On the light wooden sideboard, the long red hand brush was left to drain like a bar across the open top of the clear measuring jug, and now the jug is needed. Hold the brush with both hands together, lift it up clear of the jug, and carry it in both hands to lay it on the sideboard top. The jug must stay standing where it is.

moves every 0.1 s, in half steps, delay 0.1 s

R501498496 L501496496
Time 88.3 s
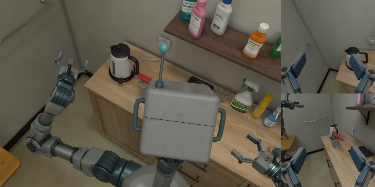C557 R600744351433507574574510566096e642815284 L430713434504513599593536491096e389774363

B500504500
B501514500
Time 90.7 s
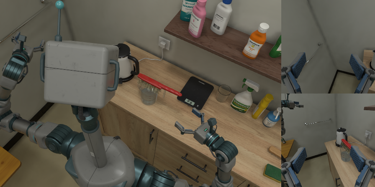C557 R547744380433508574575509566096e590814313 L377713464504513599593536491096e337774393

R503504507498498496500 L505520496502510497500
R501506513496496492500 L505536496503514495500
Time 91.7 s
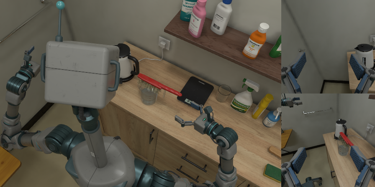C557 R548751393431525568572506570096e595806317 L385741464537502593588530464096e345808377

R505512525494498491500 L538554502507520500500
R505512525494496491500 L542550500506520502500
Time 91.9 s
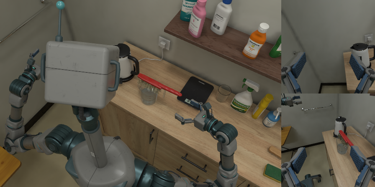C557 R549753395431527567571505570096e596805318 L388746465542500591586531460096e346810375

R505510525496498492500 L543546501505520503500
R505510525496498492500 L548544501505520503500
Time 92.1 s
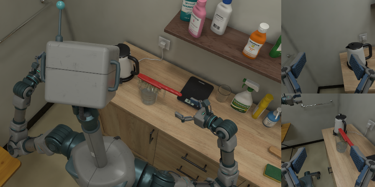C557 R549754398431531566570504571096e597804320 L393751465548498588583533455096e349815373

R505510525493498493500 L551540504505520503500
R506510526494498491500 L554536503504520505500
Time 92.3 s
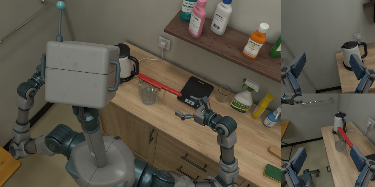C557 R549756401432534564569504572096e597802322 L398756466555497584579535449096e351818371

R505510525494496491500 L557532503504518508500
R505510525494496491500 L559530502503518509500
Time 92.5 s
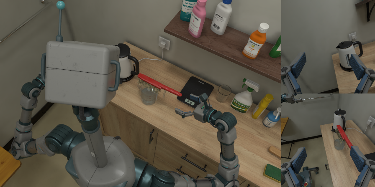C557 R550757404432538563569503573096e598800324 L404761467561498579574537444096e352819371

R503510527496498492500 L561526503503520509500
R503510527496498492500 L561522503502520511500e490482522
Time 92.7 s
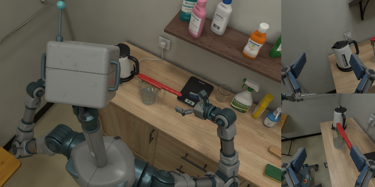C557 R550759408432542560568503574096e598798327 L411764468566499575569541440096e353819372

R505510525494498491500 L561520503502518511500
R505510525494498491500 L563518504501518513500
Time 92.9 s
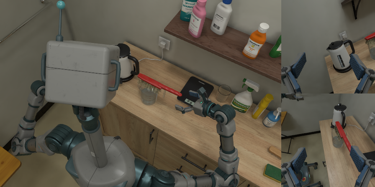C557 R551760412433546558567502575096e598796331 L419767469572502569561545435096e351817376

R503510524494498491500 L564514505500518514500
R505510525494496491500 L565514504499518516500
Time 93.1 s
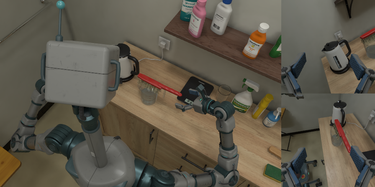C557 R551762414434550556566502575096e598795334 L426769470577505564554548431096e350814380

R505510525494496491500 L564512503499518516500
R502512526496498492500e492496533 L564510503497518515500
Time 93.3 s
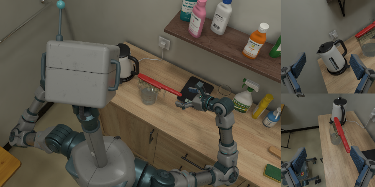C557 R552763418435553554564501576096e598794337 L433771471580510559547550427096e349810386

R502512526496498492500 L567506502497518515500
R505512525494498491500 L565506504498518518500
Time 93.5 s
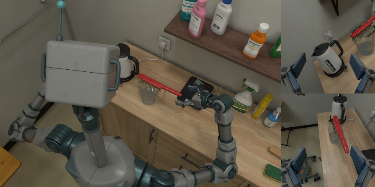C557 R552765421436556552564501577096e597793341 L441772471583516553539552424096e347804392

R505510525494498491500 L567506502496520519500e490410568
R503512524494498491500 L565504501494518520500e497408568
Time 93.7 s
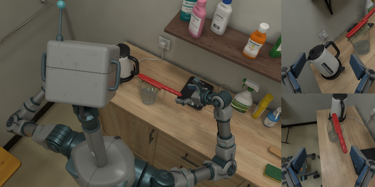C557 R552767424437560550563500578096e596792343 L448773472586522546529553420096e346795400

R502512521496496492500 L559504502494516520500e520442570
R502514521496496492500 L558504504494518520500e548490572
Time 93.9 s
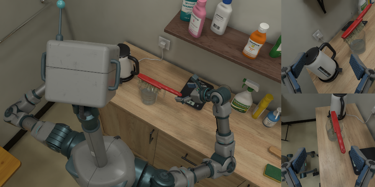C557 R552768426438562549562500578096e596791345 L453774473586528542523553418096e346790403

R503514524494498491500 L564504503492518522500
R501514523494498491500 L567502502491520523500
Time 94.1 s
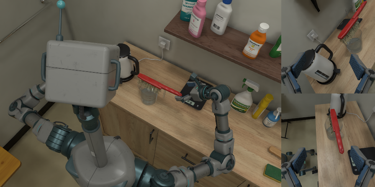C557 R552770430440566546561500580096e595790349 L462775474586538534511551415096e355789415

R501514523494498491500 L567504502491520523500
R501514523493498493500 L566502499489520524500
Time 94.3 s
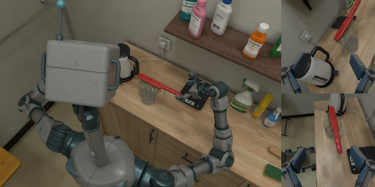C557 R552772433442569544560500580096e594788351 L469776474585546525500549413096e364791423

R500516522496496492500 L566504499489518524500
R501518520496496492500 L566506499487518525500
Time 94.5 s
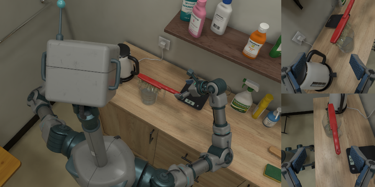C557 R552774435443571541559500581096e593787354 L476777475582555517489544411096e373790430

R501516520494498491500 L566508499486518527500
R501518520494498491500 L564508498485520526500
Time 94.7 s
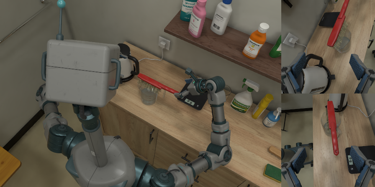C557 R552776437444573539558500582096e592787355 L481778475579561510481539410096e379789433

R496518519496498492500 L562512499485520526500
R496518519496496492500 L562516499482518526500
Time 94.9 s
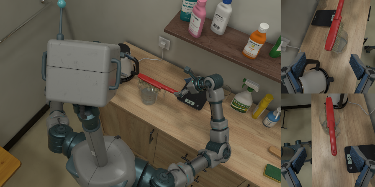C557 R552779440446576537557500582096e591786357 L488780475573569500470531410096e389787439

R498520518494496491500 L560518498482518526500
R497520515494498491500 L552522495482518526500
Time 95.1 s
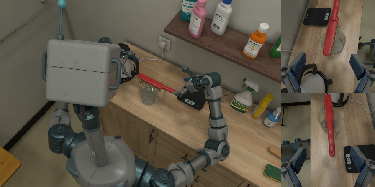C557 R552782443448579534555500583096e589785360 L497783476563576487459518411096e405782444

R495516511494498491500 L543522493483518525500
R495510507496498492500 L531518494485516519500
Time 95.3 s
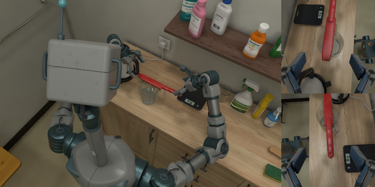C557 R552783444450581532555500584096e589784361 L501785476556580479453510412096e410780445

R497506505497498493500 L519512494489512512500
R496502502 L507506493495506507500
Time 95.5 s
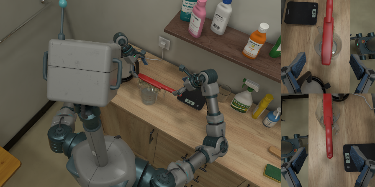C557 R551785445452582530554500584096e588784363 L504787475550582471448502415096e418777446

L501500496
hold
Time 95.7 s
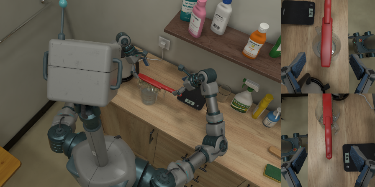C557 R551785445453583530554500584096e587783364 L505788475548582469446499416096e421776446

hold
hold
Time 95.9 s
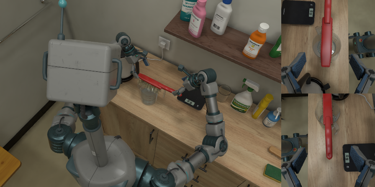C557 R551785445453583530554500584096e587783363 L505788475548582470446500416096e421776446

hold
R498496496 L497496498
R498494496
hold
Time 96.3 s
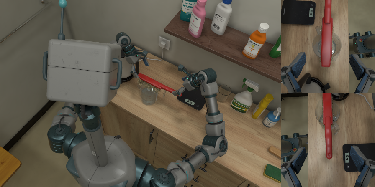C557 R551785445453583530554500584096e588783363 L504788475548582470446500416096e421776446

L498496496
hold
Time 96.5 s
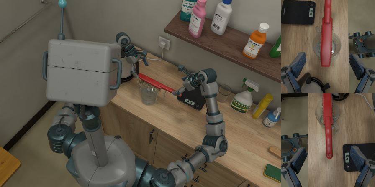C557 R551785445453583530554500584096e588783363 L504787475548582470446500416096e421776446

hold
R493514503 L507512497
R487534508500500500488 L516526494
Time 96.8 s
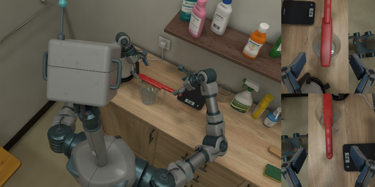C557 R551785445453583530554500584096e588783363 L504787475548582470446500416096e421776446

R481548514 L521540490
R480554515500500500474 L521546488500500500486
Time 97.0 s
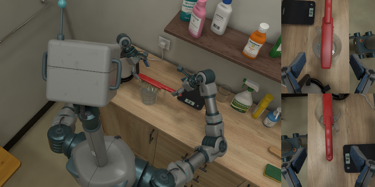C557 R549790447453583530554500584090e586787363 L507791474548582469446500416096e422779445

R477556516 L521550483
R476554513501500498479 L520546482500500500470
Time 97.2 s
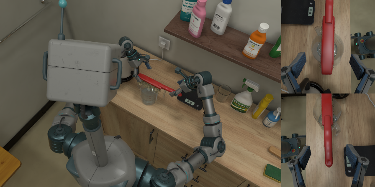C557 R547796448453583530553500585069e585790363 L509797473548582469446500416091e423782444

R482540509 L514534487
R488522504e488518506 L506520492
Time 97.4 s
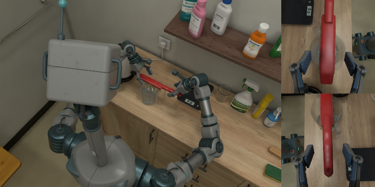C557 R545802450453583530553500585054e584792364 L511802472547582469446499416065e424784444

R493508500 L502508494
hold
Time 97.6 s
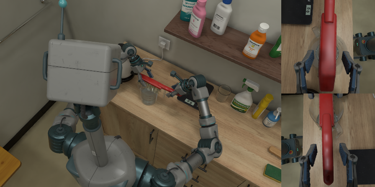C557 R544804450453583530553500585053e583793364 L512804471548582469446499416065e424784444

hold
R499496497500500500460 L499496497501500498460
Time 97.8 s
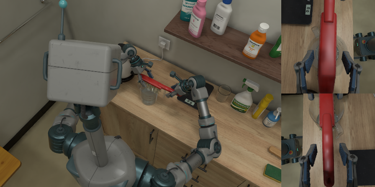C557 R544805450453583530553500585053e583794364 L512805471548582469446499416065e424785444

R499498497500500500460 L498496499501500498460
R499498497500500500460 L498496499500500500460
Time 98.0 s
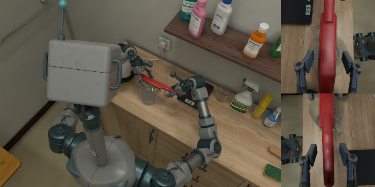C557 R544804450453583530553500585046e583794364 L512804471548582470446500416056e424785444

R498496499500500500461 L497496498500500500460
L498496496500502500490
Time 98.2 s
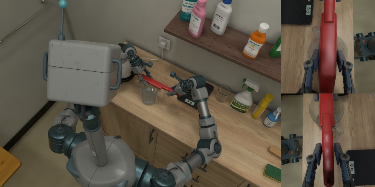C557 R544805450453583530553500585021e583794364 L512804471548582470447500415035e423785444

L498496496500502500490
L499498494500502500490
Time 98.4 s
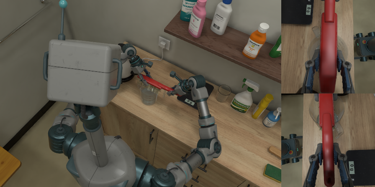C557 R544805450453583530553500585021e583794364 L512804471548582469447500415034e424785444

hold
hold
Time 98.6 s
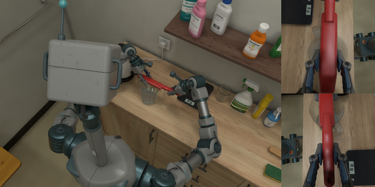C557 R544805450453583530553500585021e583794364 L512804471548582469447500415034e423785444

hold
hold
R499482497 L499484497
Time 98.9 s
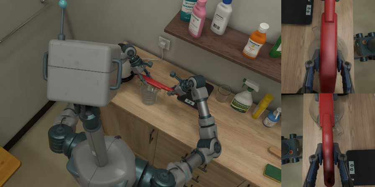C557 R544805450453583530553500585021e583794364 L512804471548582469447500415034e423785444

R499466497 L501466496
R502444494 L503444492
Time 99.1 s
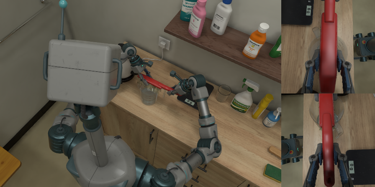C557 R544803450453583530553500585021e583793364 L512802471548582469446500416034e424785444

R509430487 L510430485
R528422470 L529422469
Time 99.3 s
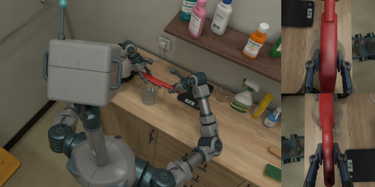C557 R545795450453583530554500584021e584788365 L513794470548582469446500416034e425780445

R547426452 L547426452
R566448436e545468453 L566448436
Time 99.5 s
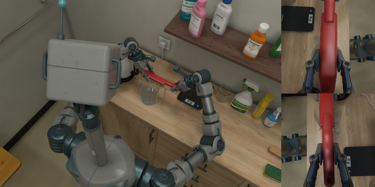C557 R550787445453583530554500584021e587785363 L518787466548582469446500416034e430776445

R574474427e550478435 L577474427
R581496425 L582496423
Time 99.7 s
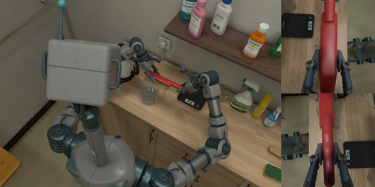C557 R556784440453583530554500584021e590783360 L524784461548582470446500416034e432775445

R578510425 L579510424
R576524429 L575524426
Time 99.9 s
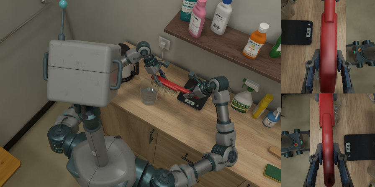C557 R567785430453583530553500585021e598783347 L536785451548583470446500416034e442775442

R571534432 L572536431e558524472
R566548436 L567548434
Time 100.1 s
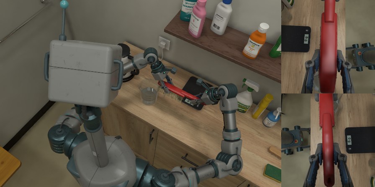C557 R576789423453583530553500585021e601784338 L544789443548582469446500416034e447777440

R561560440 L560560437
R552572449 L552570446
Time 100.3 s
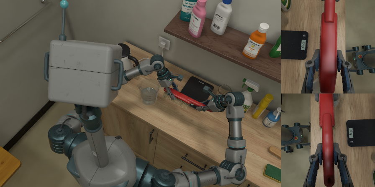C557 R583796416452583530553500585021e603786329 L551796437547582469446499416034e452780437

R544582457 L545582453
R534592468 L533592462
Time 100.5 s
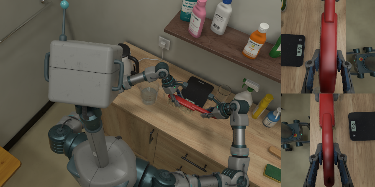C557 R587802412452583530553500585021e603787325 L556802433547582469447499415034e454782435

R526598477 L522596471
R515602486 L514600480
